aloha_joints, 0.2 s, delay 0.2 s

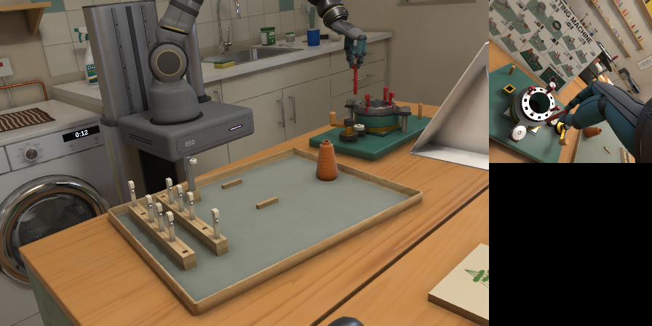R joints -60 21 -5 93 -40 55 83, 405 348 1061, 2 -1 -100, 99 -12 2, 1, tips 13 30 105, 13 50 106, 5 38 54. Torso joints 589. Base. Camera 1102 -629 1264, -72 59 -36, 66 75 -9
[-1.052, 0.367, -0.089, 1.626, -0.702, 0.952, 1.454, 0.02, 0.013, 0.030, 0.105, 0.013, 0.050, 0.106, 0.005, 0.038, 0.054, 0.589, 0.000, 0.000, 0.000]

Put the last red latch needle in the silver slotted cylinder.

[-1.049, 0.451, -0.070, 1.588, -0.725, 0.847, 1.412, 0.00, 0.014, 0.038, 0.102, 0.014, 0.042, 0.103, 0.005, 0.038, 0.054, 0.589, 0.000, 0.000, 0.000]
